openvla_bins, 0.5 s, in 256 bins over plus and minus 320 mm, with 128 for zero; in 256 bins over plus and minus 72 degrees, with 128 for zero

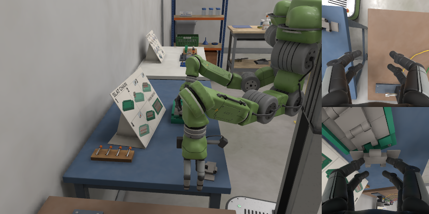R 127 17 1325, -19 98 7, 87 20 -45, 48, tips 18 -31 147, 18 32 147, -18 25 146, -18 -24 146. L 95 207 743, 2 90 43, -8 43 -90, 64, tips 18 40 146, 18 -40 147, -18 -40 146, -18 40 147. Base. Camera 672, -2 -90 -43

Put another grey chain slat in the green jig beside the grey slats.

133 106 175 127 100 114 66 128 128 128 128 128 128 128 127 128 128 129 128 128 128 128 128 128 128 129 128 128 128 128 128 128 128 128 128 128 128 128 128 128 128
